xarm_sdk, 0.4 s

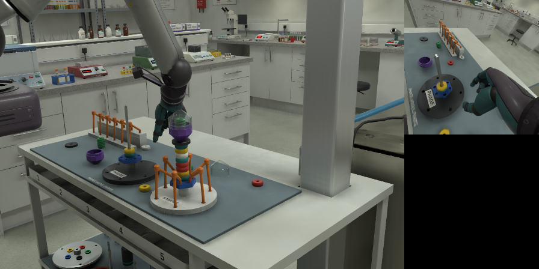R 499 -5 136, -24 24 -94, 78 62 -4, 27, tips 14 18 125, 15 76 126, 7 43 74, -9 40 66, -21 39 60. Base. Camera -201 -950 486, 65 70 -29, 73 -68 -3
arm.set_servo_cartesian([498.7, -4.6, 136.3, -177.8, -19.7, 127.8])
arm.set_gripper_position(241)
arm.move_thumb(14.4, 17.6, 124.7)
arm.move_index(14.9, 76.3, 125.6)
arm.move_middle(6.6, 43.3, 73.9)
arm.move_ring(-9.5, 39.6, 65.6)
arm.move_little(-20.9, 39.4, 59.6)
base.move(0.0, 0.0, 0.0)

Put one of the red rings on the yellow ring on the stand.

arm.set_servo_cartesian([551.6, -102.4, 102.2, -178.6, -19.8, 116.2])
arm.set_gripper_position(245)
arm.move_thumb(14.4, 17.1, 124.8)
arm.move_index(14.9, 76.4, 125.4)
arm.move_middle(6.6, 43.4, 74.1)
arm.move_ring(-9.5, 39.7, 65.2)
arm.move_little(-21.1, 39.9, 59.2)
base.move(-0.1, 0.1, 0.0)
